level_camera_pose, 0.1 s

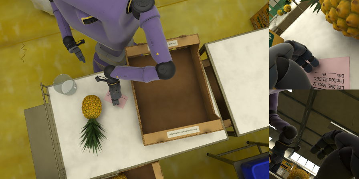R -313 1207 409, 53 13 -84, 7 -99 -11, 58, tips 17 4 105, 26 77 107, 7 77 107. L -117 1213 185, -1 100 -1, -24 1 97, 47, tips 16 -8 105, 26 -70 107, 7 -70 107. Camera 1228, 0 98 18, 100 0 0
R422802352553513416507401489058t500500500i500500500m500500500 L471803296499600499476501597047t500500500i500500500m500500500

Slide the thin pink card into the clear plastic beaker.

L466804304499600500479500598028t502486499i500510498m500506499
